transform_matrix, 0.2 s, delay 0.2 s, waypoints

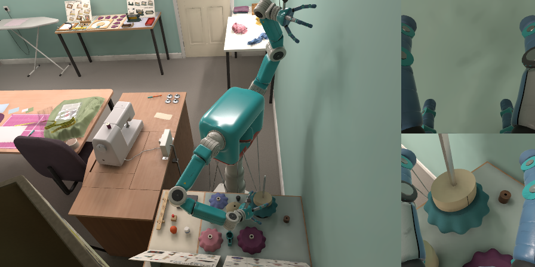R 331 -330 978, 21 89 -41, 60 -45 -66, 126, tips 0 -73 123, 72 0 123, 0 96 108, -98 0 107. L 308 108 1799, 98 -14 -13, -6 -89 46, 126, tips 0 73 123, 73 0 123, 0 -73 123, -73 0 123. Base. Camera 644 -1058 2326, -47 54 -70, 82 57 -11
right matrix: 0.773 0.597 0.215 0.331 0.100 -0.449 0.888 -0.330 0.627 -0.665 -0.407 0.978; gripper: 0.126; thumb: 0.000 -0.073 0.123; index: 0.072 0.000 0.123; middle: 0.000 0.096 0.108; ring: -0.098 0.000 0.107
left matrix: 0.183 -0.062 0.981 0.308 0.443 -0.886 -0.139 0.108 0.878 0.460 -0.134 1.799; gripper: 0.126; thumb: 0.000 0.073 0.123; index: 0.073 0.000 0.123; middle: 0.000 -0.073 0.123; ring: -0.073 0.000 0.123
base: 0.000 0.000 0.000

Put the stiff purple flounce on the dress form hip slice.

right matrix: 0.785 0.419 0.456 0.361 -0.073 -0.669 0.740 -0.425 0.615 -0.615 -0.494 0.888; middle: 0.000 0.098 0.107
left matrix: 0.187 -0.059 0.981 0.309 0.438 -0.889 -0.137 0.108 0.879 0.455 -0.141 1.800
base: 0.000 0.000 0.001
